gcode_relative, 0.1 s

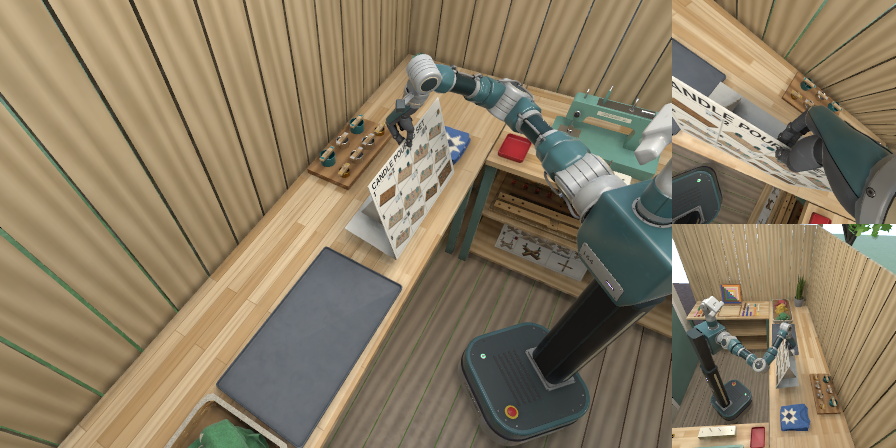R 368 -502 361, -24 30 -92, 60 -70 -38, 0, tips 13 39 124, 22 51 125, 5 51 125, -10 43 56, -22 42 51. Base. Camera 756 341 1187, -11 -60 -79, -96 27 -6

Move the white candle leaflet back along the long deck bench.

G91 G1 X3.1 Y-6.3 Z-12.2
